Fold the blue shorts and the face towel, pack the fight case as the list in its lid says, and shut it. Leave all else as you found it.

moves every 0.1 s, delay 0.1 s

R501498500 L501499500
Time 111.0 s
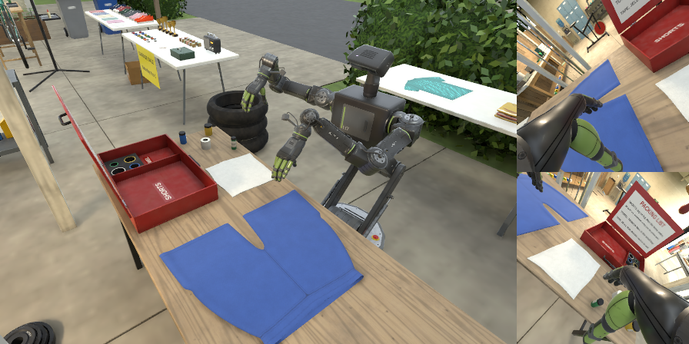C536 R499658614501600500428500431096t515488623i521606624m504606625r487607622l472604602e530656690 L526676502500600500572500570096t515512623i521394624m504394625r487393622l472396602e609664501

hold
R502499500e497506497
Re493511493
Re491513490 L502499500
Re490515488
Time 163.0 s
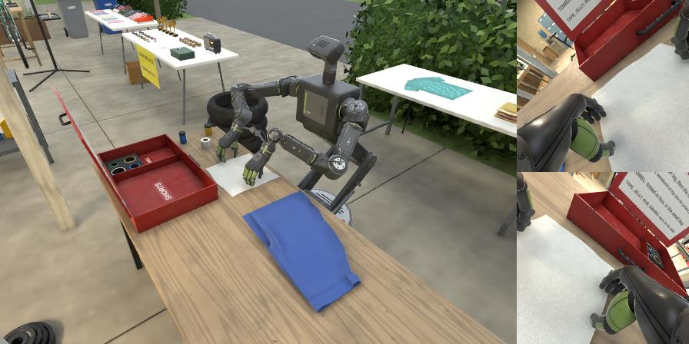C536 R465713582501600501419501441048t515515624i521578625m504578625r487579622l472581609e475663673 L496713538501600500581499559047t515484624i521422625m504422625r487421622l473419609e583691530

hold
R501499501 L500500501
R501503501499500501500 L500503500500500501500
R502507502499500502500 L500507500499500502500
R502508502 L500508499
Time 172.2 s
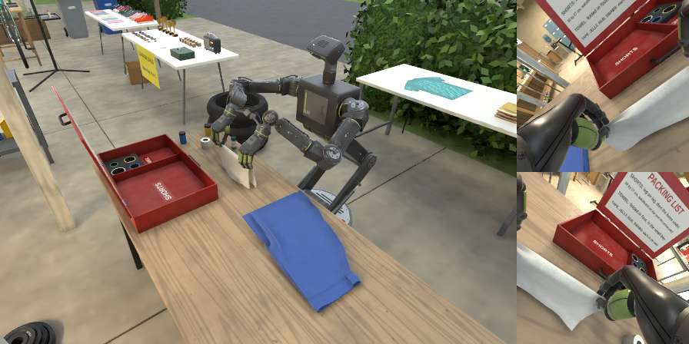C536 R456688576498600499419498441000t516544623i521559626m503557625r487553621l472555609e475652667 L488689532498600499581502559001t516458622i521441625m504442624r487446622l472444609e573676531

R491495493 L491495493499500501500
R494496496499500501500 L494496496
R497497498i499485494 L498497498499500501500
Rm501494497
hold
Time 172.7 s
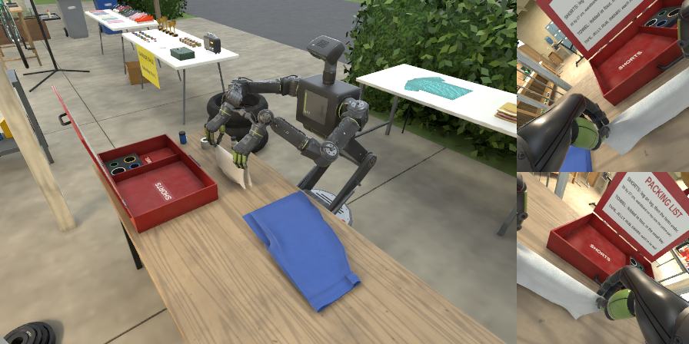C536 R452686573497600498419496441000t516544623i520559626m503557625r487552621l472554609e476652665 L483687529497600497581504559001t516458622i521441625m504442624r487446622l472444609e571674531

hold
hold
hold
hold
L501499501
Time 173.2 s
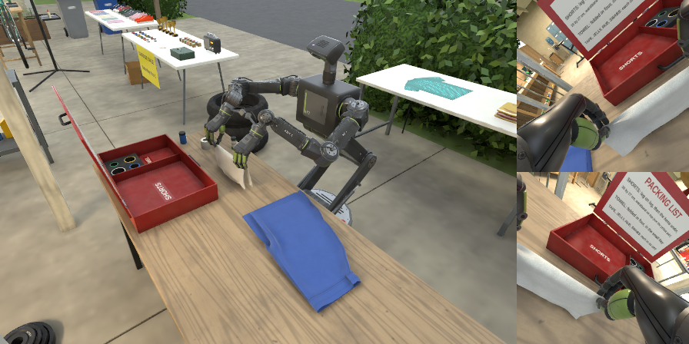C536 R452686573497600498419496441000t516544623i520559626m504557625r487552621l472554609e476652665 L484687529497600497581504559001t516458622i521441625m504442624r487446622l472444609e571674531

hold
hold
hold
hold
hold
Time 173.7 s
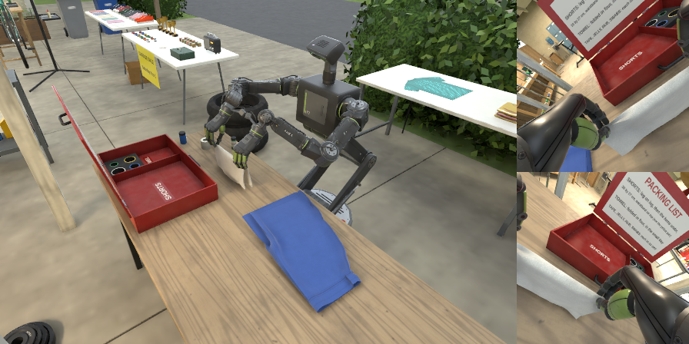C536 R452686573497600498419496441000t516544623i520559626m504557625r487552621l472554609e476652665 L484687529497600497581504559001t516458622i521441625m504442624r487446622l472444609e571674531

hold
hold
hold
R500498500499500502500 L499499499500500501500
R499498499498500503500 L498498498499500503500
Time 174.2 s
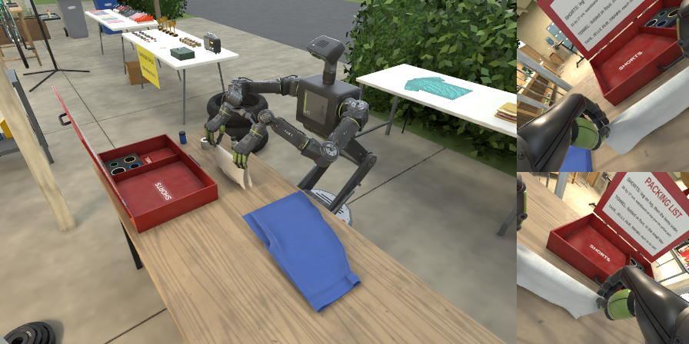C536 R452686573496600498419496441000t516544623i520559626m504557625r487552621l472554609e476652665 L483687529497600497581504559001t516458622i521441625m504442624r487446622l472444609e571674531

R498498498497500504500 L497498498497499504500
R497498498496500506500 L496498497495499506500
R497498499494500507500 L496498498495500508500
R498498499493500508500 L498498498494500509500
R500498500494501509500 L499499499493500509500
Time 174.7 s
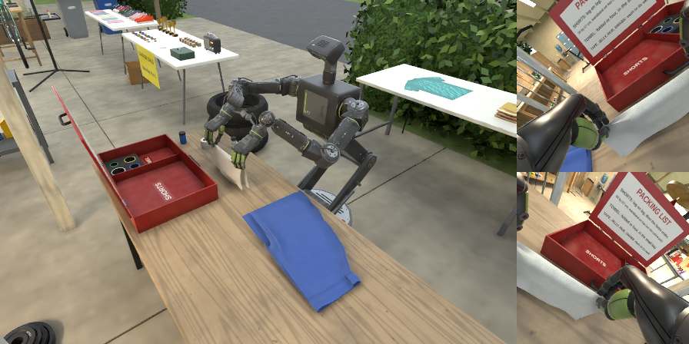C536 R450686571486599490420483442000t516544623i520559626m504557625r487552621l472554609e475654668 L481686527486599490579517558001t516458622i521441625m504442624r487446622l472444609e574677531

R501499500494500509500 L500499500494500509500t502481492
R502499501493500509500e499504509 L502500501494500509500e505506498
R503500502493500509500 L503500502493500509500
R507502505493500510500i500484494 L507503504493500509500
R510505507494500509500 L510506507494500509500i499515495l500501500
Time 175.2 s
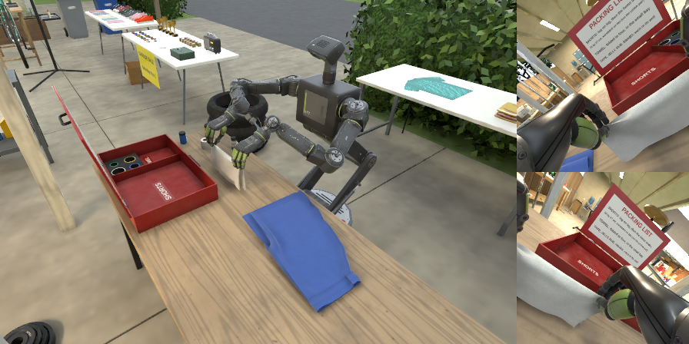C536 R450686571470593478425463446000t516544622i520559626m504557625r487552621l472554609e474657673 L480686527470593478575537555001t516457622i521440625m504442625r487446622l472444609e580683529

R512507509494500508500 L512507508494500509500r500501500
R513508509494500508500 L513507509494500508500
R513507509495500507500 L512507509496500506500t502481491i500516494m500506497
R512507508497500505500 L512508508497500505500
R511508508497500504500 L512508508497500504500
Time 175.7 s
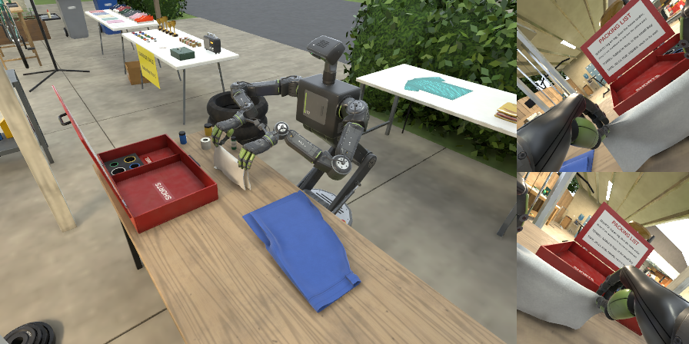C536 R456689575457585469432447450000t516545622i522559626m504557625r487552621l472554609e474663678 L486690531457585469568553550000t516456622i521440626m504442625r487447622l472445609e588691528

R511508508497500504500e501506504 L511508508497500504500m500507497
R511508508497500504500 L511508508497500504500
R511508508497500504500 L511509508497500504500
R511510508498500503500 L511509508497500504500
R510509507498500503500 L510509507498500503500
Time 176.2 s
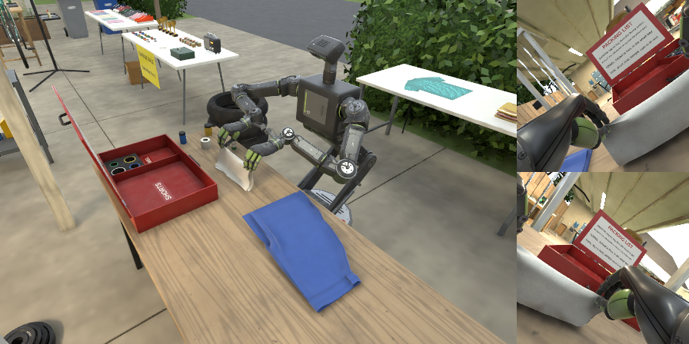C536 R461694579451579464436439453000t516545622i522559626m504557625r487552621l472554609e475668681 L492695536451580465564560547000t516456622i521440626m504442625r487447622l472445609e595697529

R510509507498500503500 L510509507498500503500
R510510507498500503500 L510510507498500503500
R510510507498500504500 L510510507498500503500
R510510507498500504500 L509510507498499503500e509507501
R510511507498500503500e501507502 L509511507498500503500
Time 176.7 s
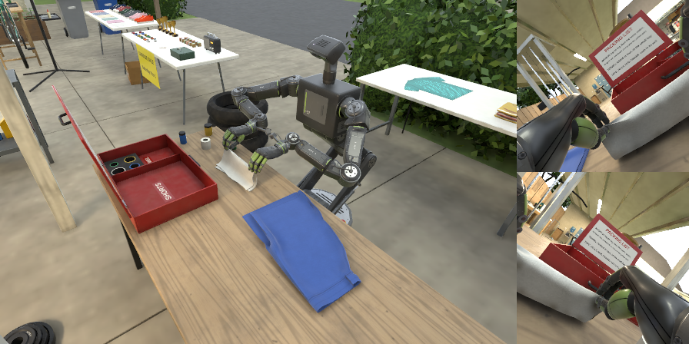C536 R465699582447575461439434456000t516545622i522559626m504557625r487552621l472554609e476672683 L496700539447576462561565545000t516456622i521440626m504441625r487447622l472445609e600701530

R509510506498500502500 L509510506498500502500
R509510506498500502500 L509510506498500502500
R509510506499500502500 L509510507498500502500
R509510507499500502500 L509511507499500502500
R509510506499500502500 L509510506499500502500
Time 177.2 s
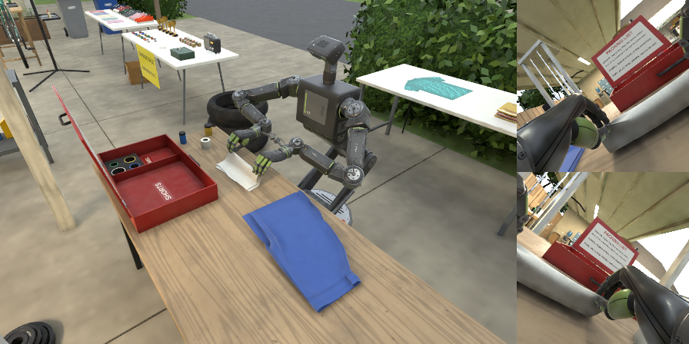C536 R470706586443571459442430458000t516545622i522560626m504557625r487552621l472554609e477678684 L501706543443572459558570542000t516456622i521440626m504441625r487447622l472445609e606706532

R508509505499500502500 L508509505
R507508505499500501500 L507508505499500501500
R505505504499500501500 L505505504
R503504502 L503504503499500501500
hold
